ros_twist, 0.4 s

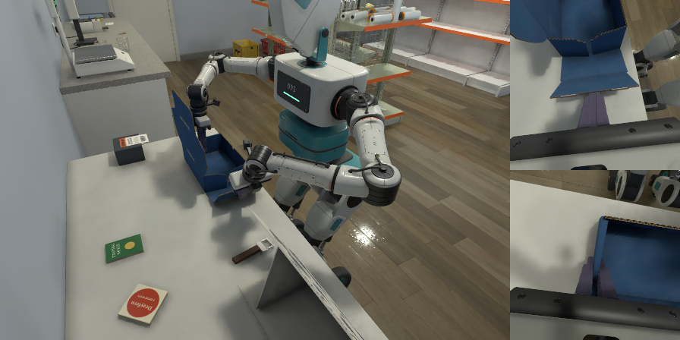R 410 -270 811, 1 -1 -100, 1 100 -1, 9. L 414 126 844, -1 -53 -85, -100 1 0, 0. Base. Camera 748 871 1522, -38 -72 -58, -88 47 -1

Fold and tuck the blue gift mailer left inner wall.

right_twist: {linear: {x: 0.000, y: 0.000, z: 0.000}, angular: {x: 0.00, y: 0.00, z: 0.00}}
right_gripper: {position: 0.000}
left_twist: {linear: {x: 0.003, y: -0.055, z: 0.018}, angular: {x: 0.15, y: 0.00, z: -0.03}}
left_gripper: {position: 0.000}
cmd_vel: {linear: {x: 0.000, y: 0.000}, angular: {z: 0.000}}
